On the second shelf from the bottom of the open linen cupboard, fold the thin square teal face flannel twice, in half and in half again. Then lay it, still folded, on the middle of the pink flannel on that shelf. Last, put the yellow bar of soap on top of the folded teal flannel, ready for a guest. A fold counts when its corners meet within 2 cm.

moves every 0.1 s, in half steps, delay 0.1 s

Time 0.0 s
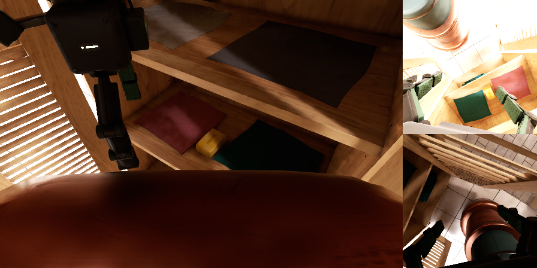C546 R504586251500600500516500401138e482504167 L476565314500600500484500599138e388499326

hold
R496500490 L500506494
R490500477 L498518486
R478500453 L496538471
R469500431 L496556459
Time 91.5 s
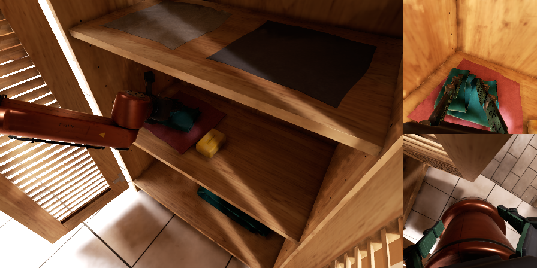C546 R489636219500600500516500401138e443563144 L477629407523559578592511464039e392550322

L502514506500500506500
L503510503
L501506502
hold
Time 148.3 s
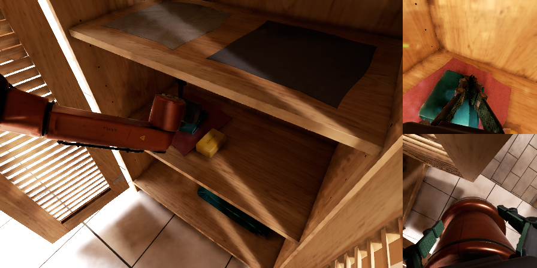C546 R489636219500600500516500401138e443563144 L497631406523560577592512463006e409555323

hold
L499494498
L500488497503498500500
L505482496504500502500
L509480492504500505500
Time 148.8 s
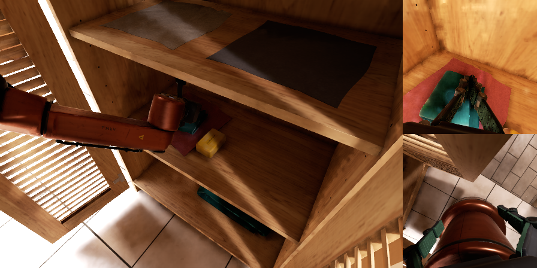C546 R489636219500600500516500401138e443563144 L497629405522559578592513464006e409555323

L514484488505502509500
L518488484506502510500
L518498481505502512500
L517504483505502512500
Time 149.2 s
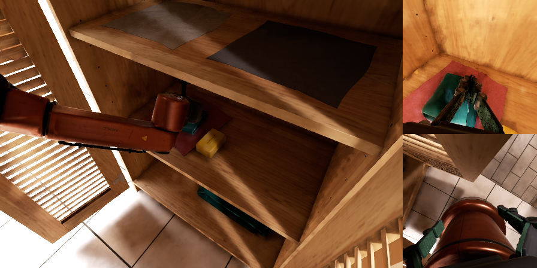C546 R489636219500600500516500401138e443563144 L500627403520558579591519463006e411556322

L514510488503502513500
L510514494502502511500
L506514498502502509500
L503512497501502504500
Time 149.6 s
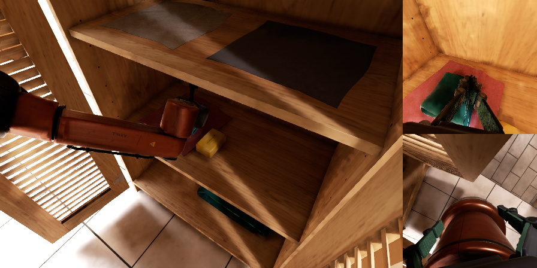C546 R489636219500600500516500401138e443563144 L502629401517558580589526463006e415557322

hold
L499504498498500501500
hold
L500500500
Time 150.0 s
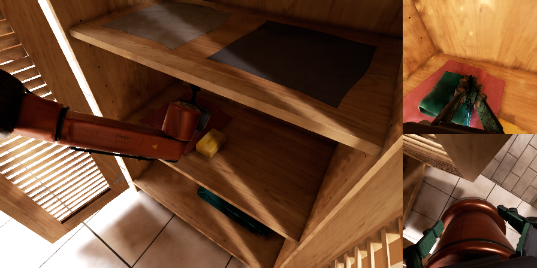C546 R489636219500600500516500401138e443563144 L502631401516558580588527462006e416557322

hold
hold
L504500499500500497508
L506500498499500496516
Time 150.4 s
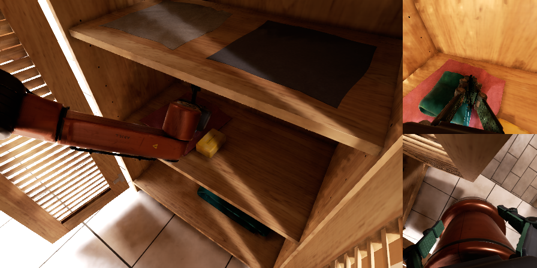C546 R489636219500600500516500401138e443563144 L502631401517558580589527462010e416557322

L507500496498500494500
L507500496498500494516
L507500496498500494500
L509500498498500494500
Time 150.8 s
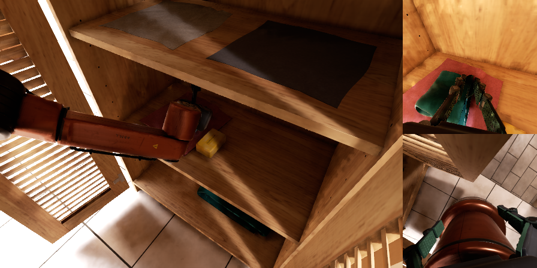C546 R489636219500600500516500401138e443563144 L504631400519558579589523462030e416557321

hold
hold
hold
L499494498499502498500
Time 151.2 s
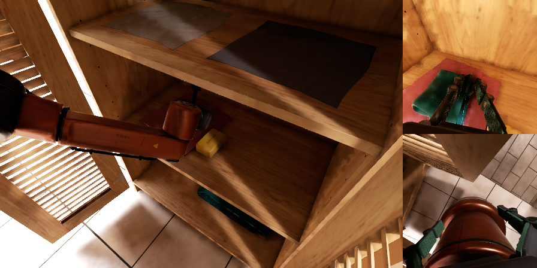C546 R489636219500600500516500401138e443563144 L505631400520559579590521462031e416557321

L497488497499502496500
L496478495499500493500
L496468493498500489529
L489462488497500484500
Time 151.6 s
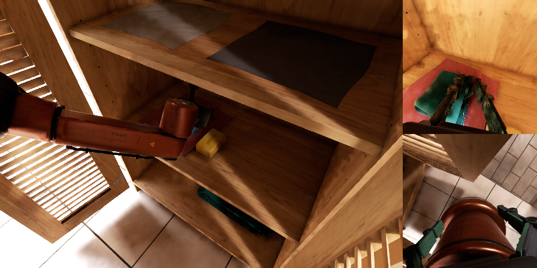C546 R489636219500600500516500401138e443563144 L504627399523559578590517461032e412557321

L483462486496500480500
L484468485496498480500
L488476489497498484500
L493486492498498491500
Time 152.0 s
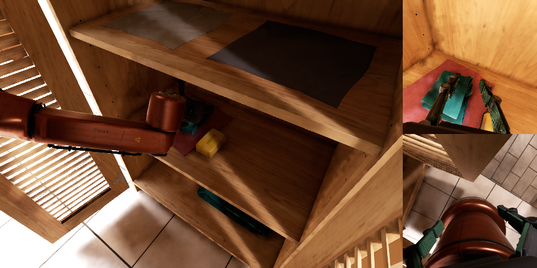C546 R489636219500600500516500401138e443563144 L502621396529558576592505461060e404555320

hold
hold
hold
hold
L506500495501500502532
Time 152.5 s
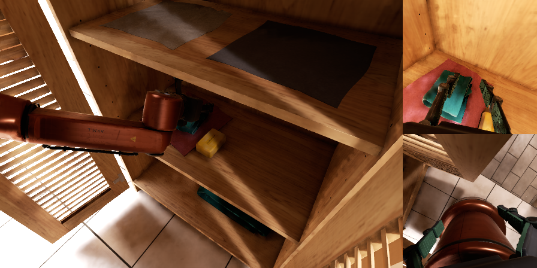C546 R489636219500600500516500401138e443563144 L501620396529558576592504462060e403555319

L514500488502498506500
L524498482508494512500
L531498475510492518500
L536496471510490521500
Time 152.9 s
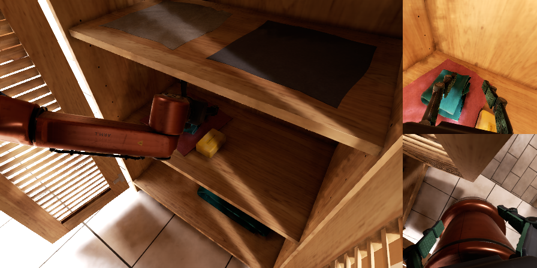C546 R489636219500600500516500401138e443563144 L506620392522556580593513465086e409557318

L533496471509490519500
L529496475506492516500
L520498483505494512500
L512498489504498507500
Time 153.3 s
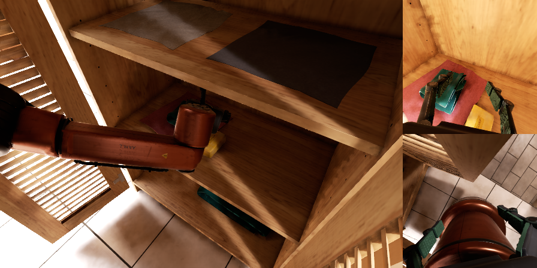C546 R489636219500600500516500401138e443563144 L510620389513555583593522470092e419560315

hold
hold
hold
hold
L498500489499504496500
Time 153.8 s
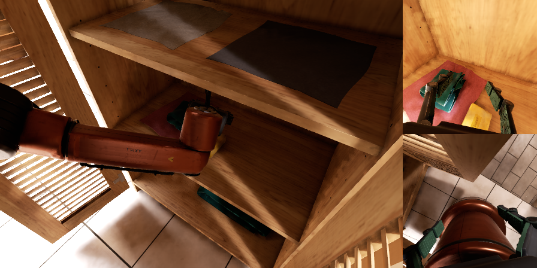C546 R489636219500600500516500401138e443563144 L511620388513554583592524470092e420560315

L498500473496508493500
L496500450495514488500
L499498432493520482500
L494502423491522481500
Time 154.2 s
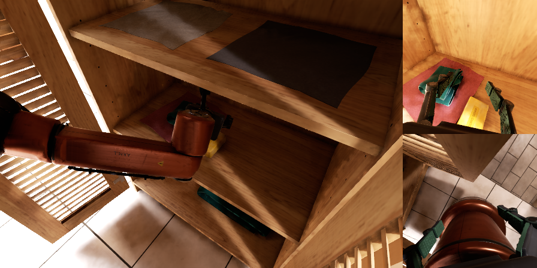C546 R489636219500600500516500401138e443563144 L511620380523555580591517463092e412560313

L490506424490522482500
L486512430490522485500e432488480
L486516438491520487500
L486514451492516488500
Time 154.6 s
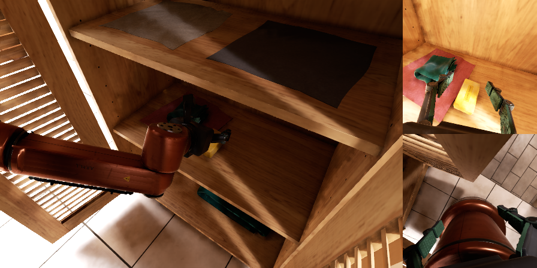C546 R489636219500600500516500401138e443563144 L508622367539557572586505450092e400558309

L490510467493512492500
L494506481
hold
hold
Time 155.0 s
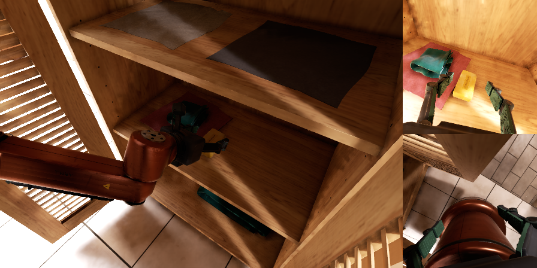C546 R489636219500600500516500401138e443563144 L507623362545558568584500445092e395557308

hold
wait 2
L501504504499502498490
L502510509
L505520514498506501500
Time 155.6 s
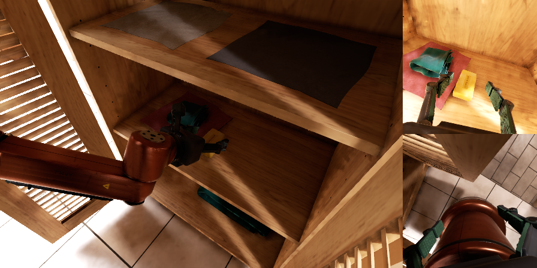C546 R489636219500600500516500401138e443563144 L507624363545558568583499445087e395556309

L507526518497508503500
L509532519495508504500
L507532518494508502500
L507526515
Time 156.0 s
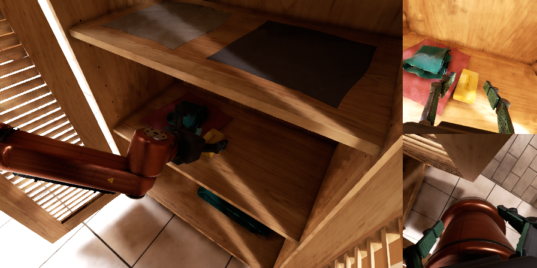C546 R489636219500600500516500401138e443563144 L509629366548560564581500441082e397556313

L504518510497504503500
L502510506
L500504503498502501500
hold
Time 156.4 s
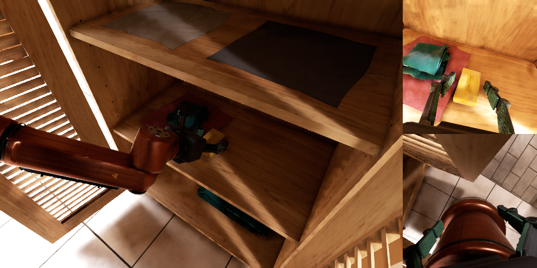C546 R489636219500600500516500401138e443563144 L509632368548561562579500439082e399556315

hold
hold
L500500500500500500464
hold
hold
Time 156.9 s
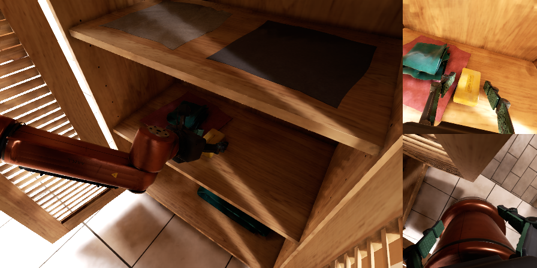C546 R489636219500600500516500401138e443563144 L509632368548562562579499439075e398556315

L500498500
hold
hold
hold
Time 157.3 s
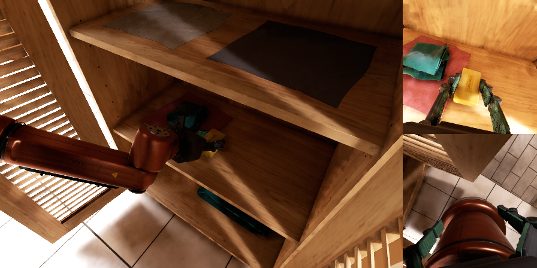C546 R489636219500600500516500401138e443563144 L509632368548562562579499439055e398556315

hold
hold
hold
L502488499
L502476499
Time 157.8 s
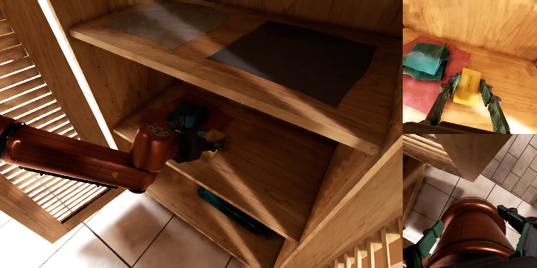C546 R489636219500600500516500401138e443563144 L509632368548562562579499439055e398556315

L501458502500498500500
L498448510500492500500
L490448528502484499500
L480458547503476500500
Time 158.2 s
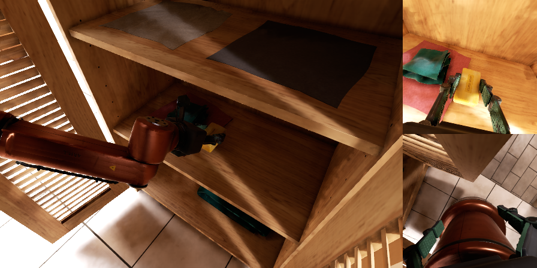C546 R489636219500600500516500401138e443563144 L509623370546562564582499443055e396554316

L470472569501476502500
L466480583501480502500
L459490596
L459496602
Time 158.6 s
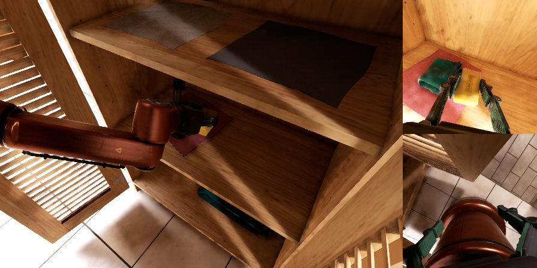C546 R489636219500600500516500401138e443563144 L501620387536562570589500454055e397553320

L459502596500498500500e486476536
L464504584
L471506558
L481508533
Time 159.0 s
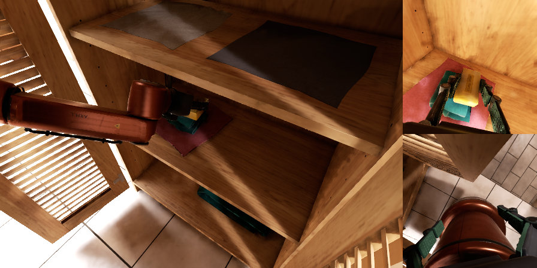C546 R489636219500600500516500401138e443563144 L495621401536562570589500454055e395549326

L489504515
hold
hold
hold
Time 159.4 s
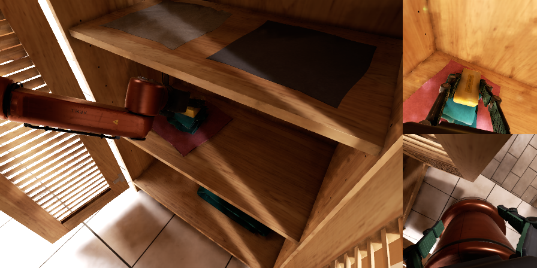C546 R489636219500600500516500401138e443563144 L494621402536562570589500454055e394548327

L500500497
L500504497
L502508496
L502510496
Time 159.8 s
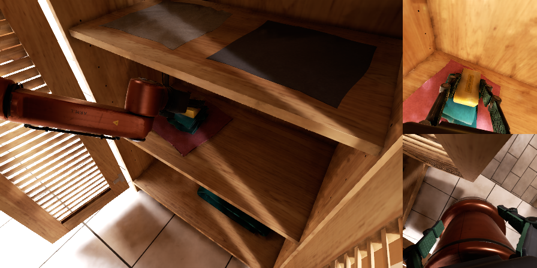C546 R489636219500600500516500401138e443563144 L494622402536562570589500454055e395549327

L500510494
L500512494
L500512494
L502512496
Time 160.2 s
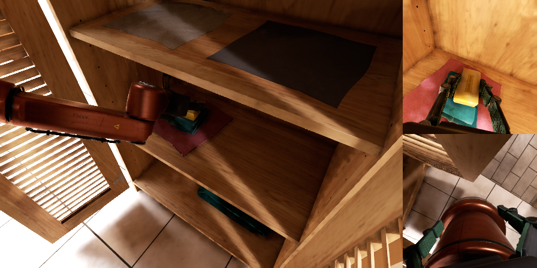C546 R489636219500600500516500401138e443563144 L495624401536562570589500454055e396550326

L500512497
L500498500
hold
hold
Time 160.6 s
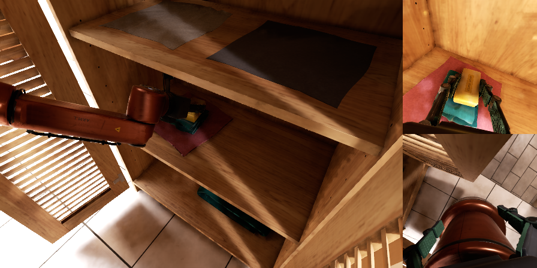C546 R489636219500600500516500401138e443563144 L495625401536562570589500454055e396550326

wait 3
L500500497
hold
L500502497
L500502500500500500531
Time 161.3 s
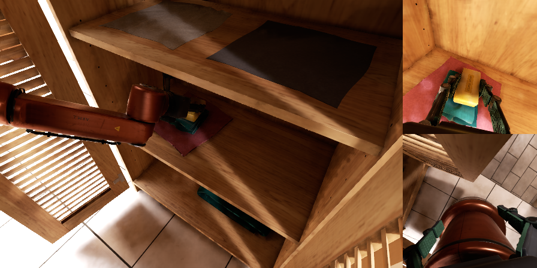C546 R489636219500600500516500401138e443563144 L495625401536562570589500454055e396550325

hold
hold
hold
hold
